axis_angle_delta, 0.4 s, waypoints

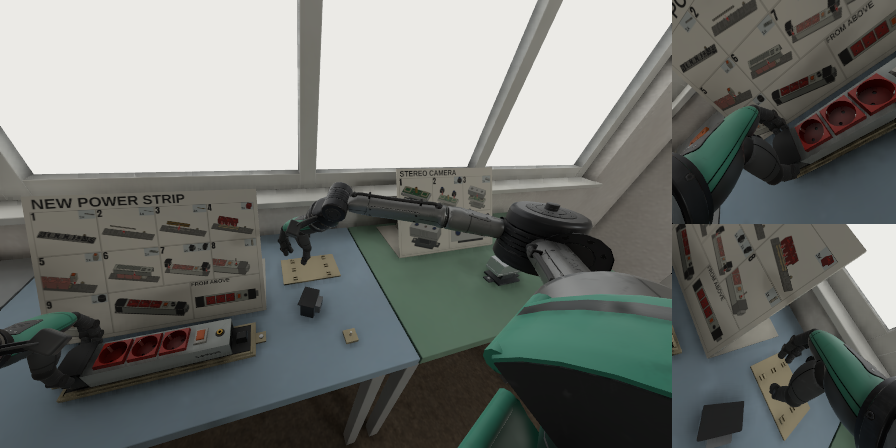R 551 -247 105, 0 1 -100, 95 30 0, 42, tips 15 18 124, 23 75 126, 6 75 125, -10 40 66, -22 39 59. L 538 175 56, -1 1 -100, -95 31 1, 52, tips 15 -12 124, 24 -80 125, 6 -80 126, -10 -43 56, -22 -42 51. Base. Camera 144 -53 508, 66 -51 -55, -57 -82 9

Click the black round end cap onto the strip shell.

right position: 0.0 0.0 0.0; gripper: 4.2; thumb: 0.0 0.0 0.0; index: 0.0 0.1 0.0; middle: 0.0 0.0 0.0; ring: 0.0 0.0 0.0; little: 0.0 0.0 -0.1
left position: 0.0 0.0 -0.4; gripper: 3.8; thumb: 0.1 -2.5 -0.4; index: -0.1 1.2 -0.2; middle: 0.0 1.2 -0.2; ring: 0.0 0.1 0.1; little: 0.0 0.0 0.0
